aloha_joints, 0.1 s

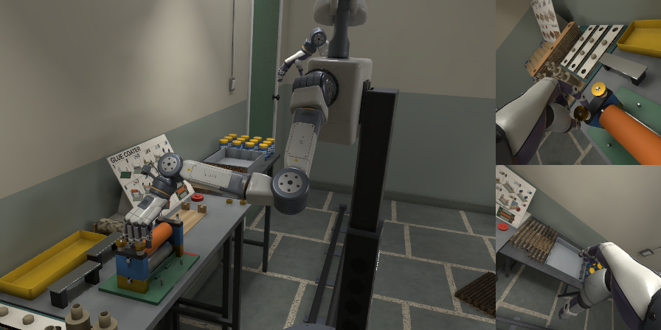R joints 2 70 52 131 87 -112 26, 340 -423 515, 0 0 -100, 100 0 0, 96, tips 15 -12 123, 21 106 124, 4 106 125, -13 107 122, -28 104 102. L joints -13 48 19 98 15 -81 67, 399 627 159, 0 0 -100, -30 -95 0, 4, tips -2 -34 124, 30 -61 125, 6 -45 69, -10 -42 62, -22 -41 56. Torso joints 901. Base. Camera -241 1412 701, 37 -88 -30, -91 -40 4
[-0.227, 0.832, 0.333, 1.716, 0.270, -1.421, 1.165, 0.05, -0.002, -0.034, 0.124, 0.030, -0.061, 0.125, 0.006, -0.045, 0.069, -0.010, -0.042, 0.062, -0.022, -0.041, 0.056, 0.034, 1.220, 0.902, 2.279, 1.514, -1.951, 0.453, 1.00, 0.015, -0.012, 0.123, 0.021, 0.106, 0.124, 0.004, 0.106, 0.125, -0.013, 0.107, 0.122, -0.028, 0.104, 0.102, 0.901, 0.000, 0.000, 0.000]

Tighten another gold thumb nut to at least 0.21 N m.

[-0.228, 0.832, 0.334, 1.717, 0.270, -1.420, 1.165, 0.11, 0.000, -0.029, 0.124, 0.028, -0.067, 0.125, 0.006, -0.045, 0.069, -0.010, -0.042, 0.062, -0.022, -0.041, 0.056, 0.034, 1.219, 0.903, 2.279, 1.513, -1.952, 0.452, 1.00, 0.015, -0.012, 0.123, 0.021, 0.106, 0.124, 0.004, 0.106, 0.125, -0.013, 0.107, 0.122, -0.028, 0.104, 0.102, 0.901, 0.000, 0.000, 0.000]
